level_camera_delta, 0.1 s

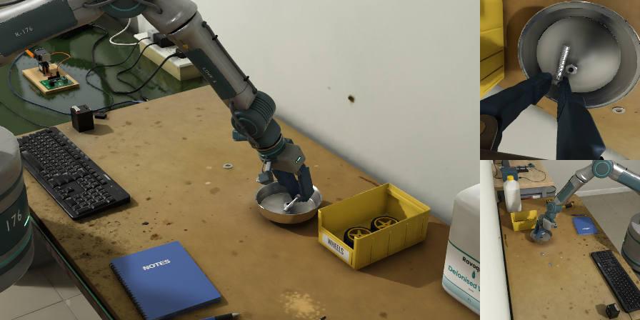R 127 938 1534, 41 89 19, -72 19 66, 16. Camera 975, 0 49 87, 100 0 0

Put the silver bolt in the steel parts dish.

R501503500500500500493
